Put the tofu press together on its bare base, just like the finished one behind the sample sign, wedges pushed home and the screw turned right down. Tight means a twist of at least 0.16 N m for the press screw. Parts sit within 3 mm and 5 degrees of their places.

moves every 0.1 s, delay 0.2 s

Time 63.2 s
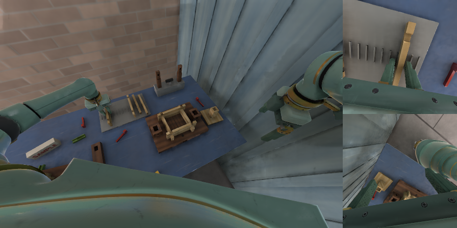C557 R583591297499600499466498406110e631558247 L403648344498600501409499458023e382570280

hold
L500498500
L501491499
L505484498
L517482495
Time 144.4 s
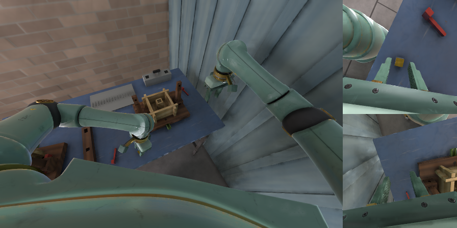C557 R551608343498600499409498458045e592569285 L460648288478596483438499578038e403577297

L500504500500500500471
L500501500
hold
hold
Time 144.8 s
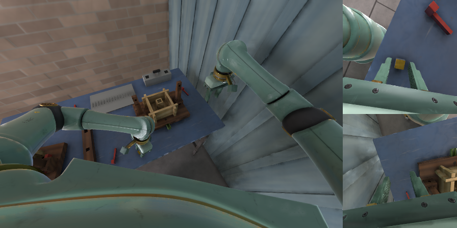C557 R551608343498600499409498458045e592569285 L460652288477596483438499579034e404579296

L500498500
L500489500
L500478501
L502466504501501500500
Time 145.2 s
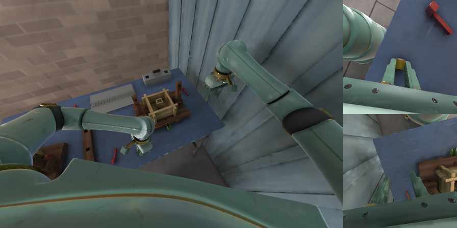C557 R551608343498600499409498458045e592569285 L460652288477596483438499579019e404579296

L503457509
L506456517501502500500
L509459524502503499500
L512466532503503499500
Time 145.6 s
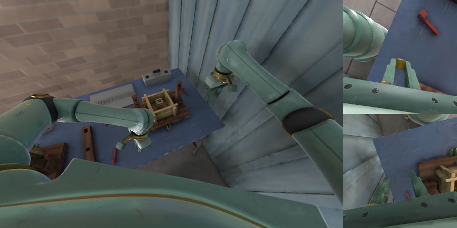C557 R551608343498600499409498458045e592569285 L461638291478596485439498579019e403571301

L514473539504504499500e512484514
L517480547505505499500e516490512
L520485553506505499500e521493512
L522489557507506498500e523497511
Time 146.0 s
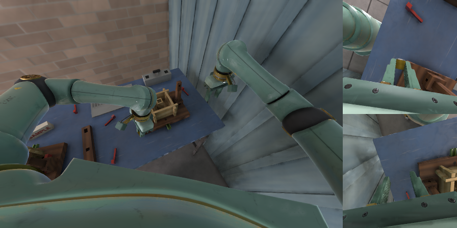C557 R551608343498600499409498458045e592569285 L466623305479597490443496582019e407560308

L522492559508507498500e525501510
L522493558508506499500e528502509
L520493555507506499500e528504507
L516496546506505499500
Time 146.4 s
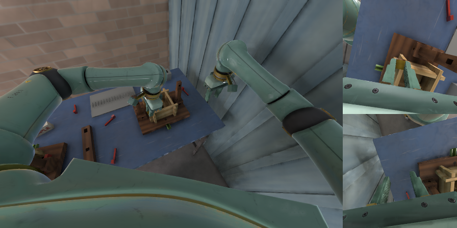C557 R551608343498600499409498458045e592569285 L475617329480598500451490586019e417558313

L512500534505504499500
L507507519504503499500
L503512508
L501509502
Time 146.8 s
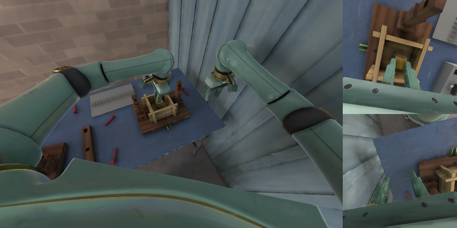C557 R551608342498600499409498458045e592569285 L482616350482598509457484589019e428560315

hold
hold
hold
L499502499
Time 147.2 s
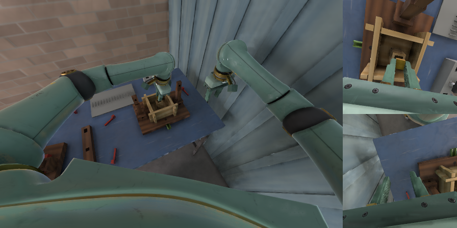C557 R551608343498600499409498458045e592569285 L483619352483598511458482589019e429562314

L498504500501500501500
L499504500
L500504499500500500500
L500503498
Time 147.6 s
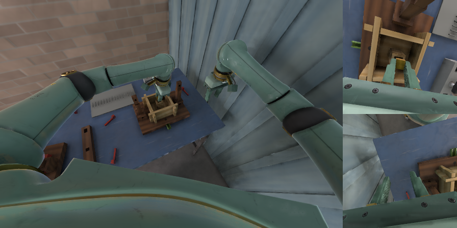C557 R551608343498600499409498458045e592569285 L483620352482598512458481589019e429563314

L499501498
L499501498
L499501498499500500500
L500501499494500502500
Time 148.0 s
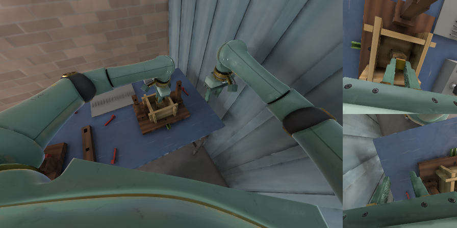C557 R551608343498600499409498458045e592569285 L483622352482598512458482589019e429564314

L500502501488500505500
L501502502486500506500
L501502502487500505500
L501502501492500503500
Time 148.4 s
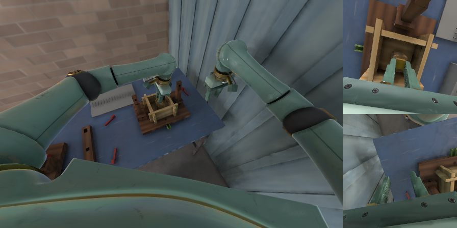C557 R551608343498600499409498458045e592569285 L483623352477597499459491591019e433563315

L501503500
hold
hold
hold
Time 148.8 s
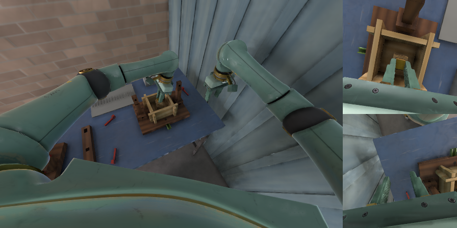C557 R551608343498600499409498458045e592569285 L483624352474596490459499591019e441562316

L500501499500500500514
L500501499500500500512
hold
hold
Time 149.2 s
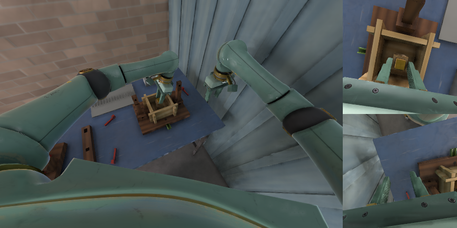C557 R551608343498600499409498458045e592569285 L483624352474596490459499591032e441562316

L500493500
L500484501
L498471501
L494457500501498500500
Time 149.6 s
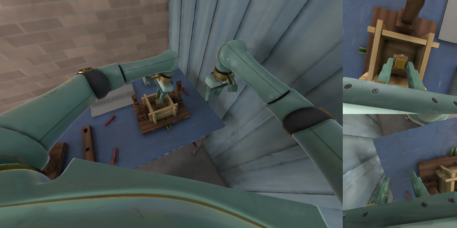C557 R551608342498600499409498458045e592569285 L483622352474596490459498591031e441562316

L487452499502496500500
L478455499504493500500
L466465499506489501500
L454477499507485501500
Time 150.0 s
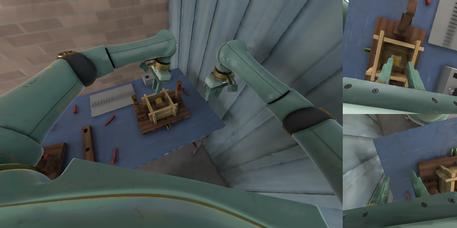C557 R551608343498600499409498458045e592569285 L479604352474596492455496589031e435551318

L447490499508483500500e450493487
L443502499509481500500e449504481
L442509499509480500500e451509477
L442513499510481499500e452508473
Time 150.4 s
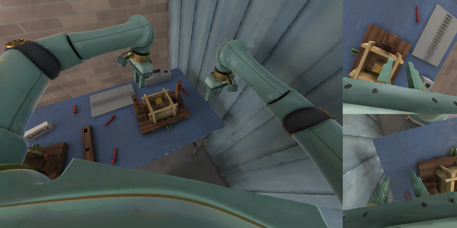C557 R551608343498600499409498458045e592569285 L455597352475597499433484573031e410544313

L442515499510481499500e455507470
L443515500509481499500e461508469
L443515500509481498500
L443514499510481498500
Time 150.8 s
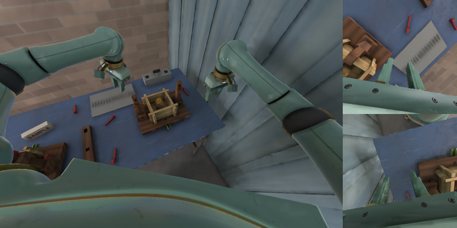C557 R551608343498600499409498458045e592569285 L433603352476597506417477550031e395546304

L444513498510482497500
L444513499510482497500
L444513499509481497500
L445514499509481496500
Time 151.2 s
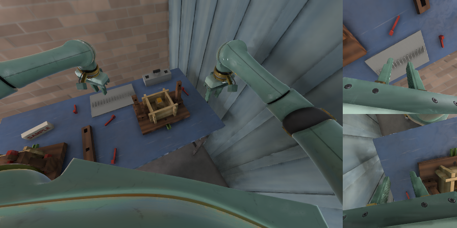C557 R551608343498600499409498458045e592569285 L408609352478597513405476520031e380548289

L444514499510482495500
L443514499510482495500
L443516499509482495500
L445519499509482495500
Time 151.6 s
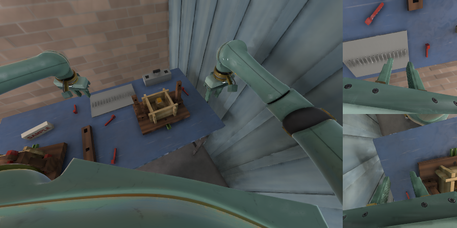C557 R551608343498600499409498458045e592569285 L383616351479596520402481489031e372546276

L448524499509483495500
L451530499508484495500
L460535499506487495500
L473540499505491496500
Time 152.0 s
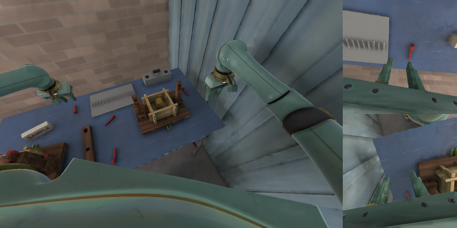C557 R551608343498600499409498458045e592569285 L358626351480594527408492462031e369545270

L485538500503494498500
L495529500
L500517500
L502507500
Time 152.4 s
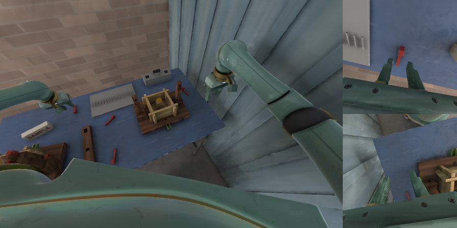C557 R551608343498600499409498458045e592569285 L347642351481594530413499450031e372552273

hold
hold
hold
hold
hold
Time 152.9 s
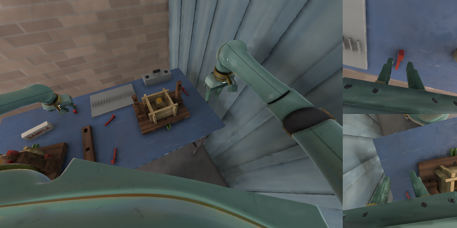C557 R551608343498600499409498458045e592569285 L347645351481593530413499450031e373555274

L501500499
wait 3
L501508499
L501516499501500500500e505505506
L501519499e506508507
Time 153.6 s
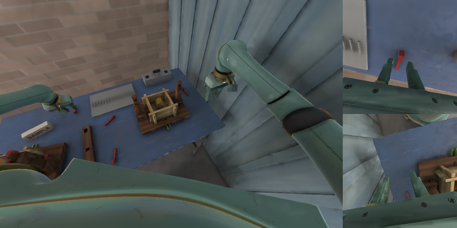C557 R551608343498600499409498458045e592569285 L348645351481593530413499450031e373555274

L499516499
L500511499
L500504499500499500469
hold
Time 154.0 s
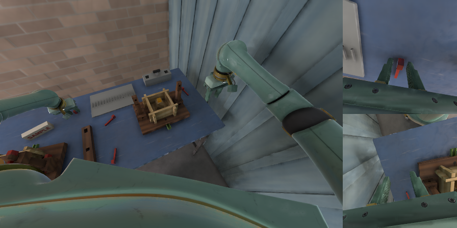C557 R551608343498600499409498458045e592569285 L348653350481593531413499450031e375559277

hold
hold
L500498500
L501492499
L504485497
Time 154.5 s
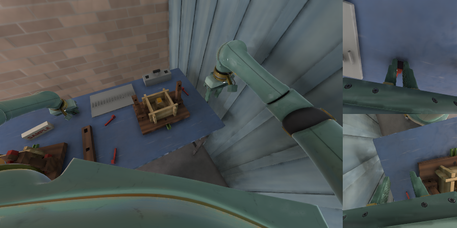C557 R551608343498600499409498458045e592569285 L348654350481593531414499449013e376560277

L513485489500501500500
L524488481
L536489474
L545490470500501499500
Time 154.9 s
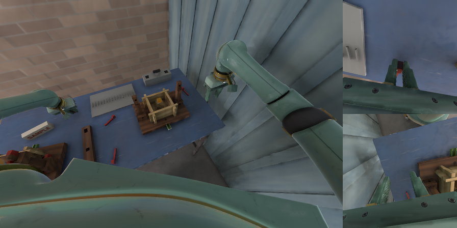C557 R551608343498600499409498458045e592569285 L351649348481593531414499450013e372555274

L550490469
L551490469499502500500
L553491471
L553491474
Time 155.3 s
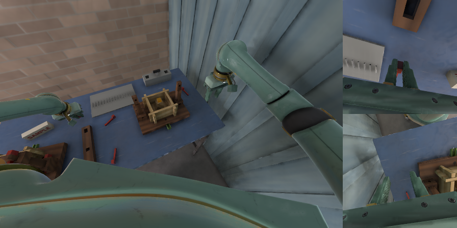C557 R551608343498600499409498458045e592569285 L369645336481593532413499451013e367546265

L554490477500501499500
L555489480
L556489481499501500500
L556490482499502500500
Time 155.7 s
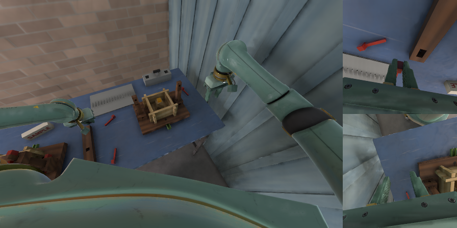C557 R551608343498600499409498458045e592569285 L392640325482593532412499453013e366544262

L557490485
L557490488500501500500e516525528
L558490491500501500500
L558490493500501500500
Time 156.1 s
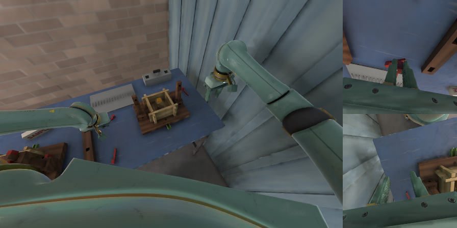C557 R551608343498600499409498458045e592569285 L417635317483593532411499454013e369551268

L558490494500501500500
L558491496500502500500
L555496499e546525537
L550503501e547521532
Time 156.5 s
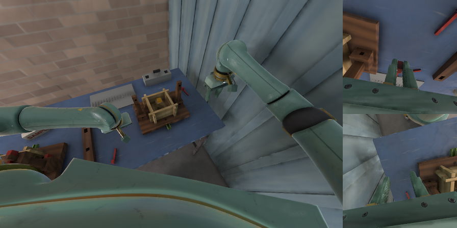C557 R551608343498600499409498458045e592569285 L443631313483593532410499456013e382564284

L540513501500501500500
L528520500
L513522499
L504519500
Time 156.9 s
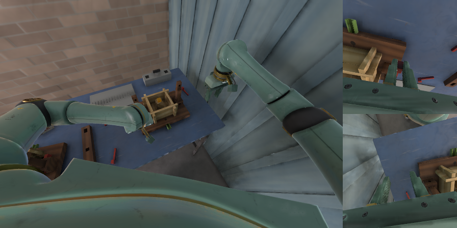C557 R551608342498600499409498458045e592569285 L464632314483593532410499457013e401574297

L500511500
hold
hold
hold
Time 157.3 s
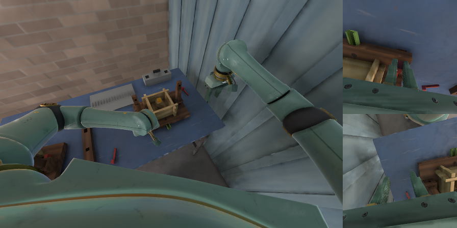C557 R551608343498600499409498458045e592569285 L468640314484593532409499457013e405579296

hold
hold
L499500499
hold
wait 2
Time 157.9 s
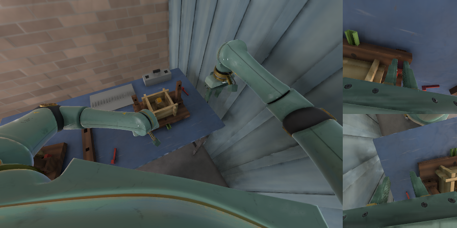C557 R551608342498600499409498458045e592569285 L468640314484593532409499458013e405579296

L500499501
L499500503
L498501505
L498500505
L498499504
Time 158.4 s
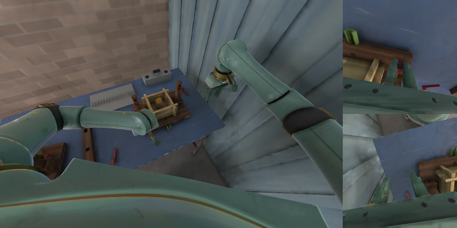C557 R551608343498600499409498458045e592569285 L468640315484593532409499458013e404579296

L498499504
L497500505
L497500505
L498500505
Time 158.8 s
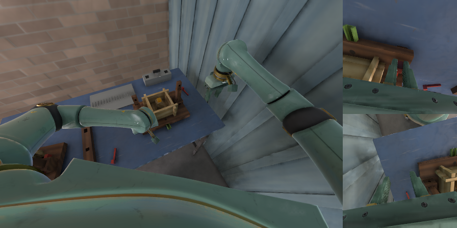C557 R551608343498600499409498458045e592569285 L467640317484593532409499458013e404578296

L498499505
L498499504
L498500504
L498500505
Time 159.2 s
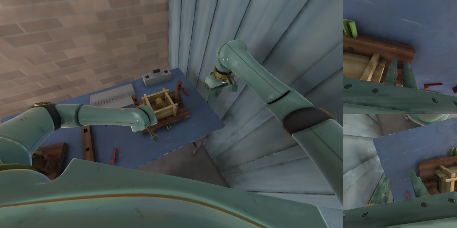C557 R551608343498600499409498458045e592569285 L466640319484593532409499458013e403578296

L498499505
L497499504
L497499504
L498499504
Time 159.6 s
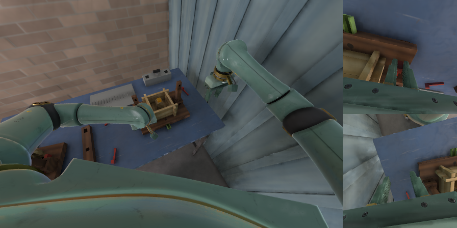C557 R551608342498600499409498458045e592569285 L465640321484593532409499458013e402577296

L498500505
L498500505
L498500504
L498499504
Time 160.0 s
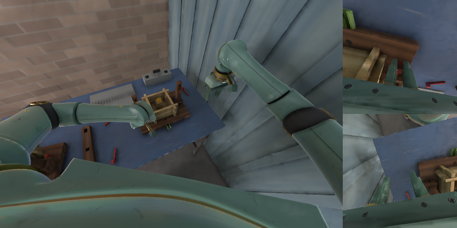C557 R551608343498600499409498458045e592569285 L464640323484593532409499458013e402576296

L498499504
L498500504
L498500504
L497500504
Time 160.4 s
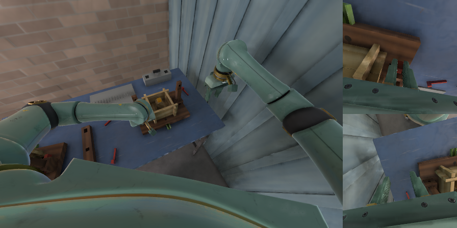C557 R551608343498600499409498458045e592569285 L463640325484593532409499458013e401576296

L497500505
L498499505
L498499504
L498499504
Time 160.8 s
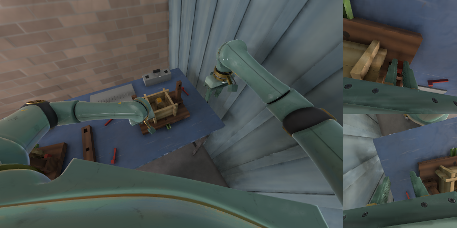C557 R551608343498600499409498458045e592569285 L462640328484593532409499457013e401575296

L498500504
L498500503
hold
L498500502
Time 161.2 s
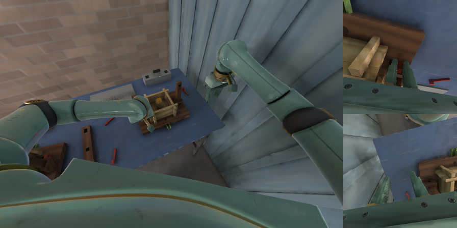C557 R551608343498600499409498458045e592569285 L461640329484593532409499458013e400575296

hold
hold
L500500500500500500500
hold
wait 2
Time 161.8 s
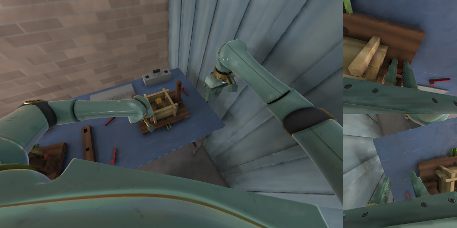C557 R551608343498600499409498458045e592569285 L461640330484593532409499458013e400575296

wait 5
L500500500500500500514
L500500500500500500512
hold
hold
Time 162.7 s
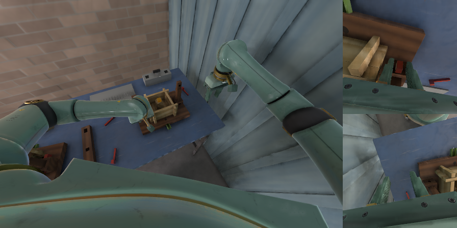C557 R551608343498600499409498458045e592569285 L461640330484593532409499458027e400575296

R502498499 L500496499
R508496499 L500487499500501500500
R516493498 L498479498499503501500
R525488495 L495477497496509503500
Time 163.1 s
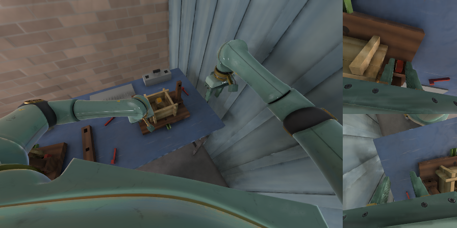C557 R552607342498600499409498458045e592569285 L461639329484593532409499458025e400574296

R531485494 L490480495494517506500
R532486495 L485488494491525508500
R527488495 L481497493489531510500
R519491496 L480502493488534510500
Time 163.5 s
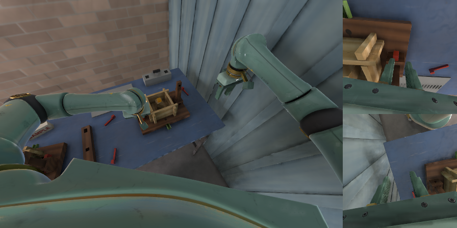C557 R563602341498600500409498458045e600565282 L458630328484594529403491477025e397569297

R513494498 L480503493487535509500
R506497499 L480504495486536508500
L481504496486536507507
L481504497487535506500
